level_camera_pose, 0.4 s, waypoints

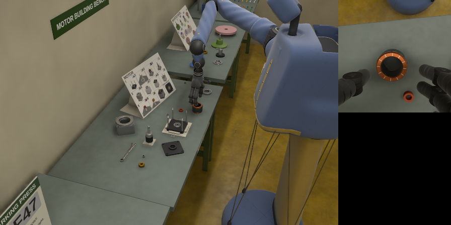R 179 1218 1948, 1 100 3, -46 3 -89, 77, tips 0 -50 176, 15 49 178, -15 49 178. Base. Camera 1319, 0 56 83, 100 0 0
R545804737501600503454503411077t500500500i500500500m500500500 B500500500

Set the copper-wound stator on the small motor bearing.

R546810739501600503454503411077t500499500
